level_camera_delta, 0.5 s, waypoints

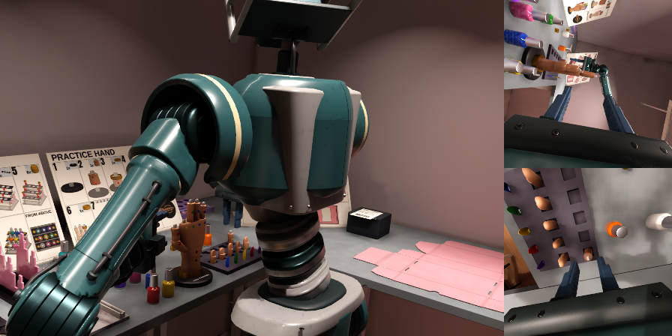R -29 446 1470, 0 100 0, -81 0 59, 32. L -172 344 1046, 26 0 97, 0 -100 0, 56. Base. Camera 527, 1 18 98, 100 -7 0

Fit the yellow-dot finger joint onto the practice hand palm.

R497546500500500500496 L500500500
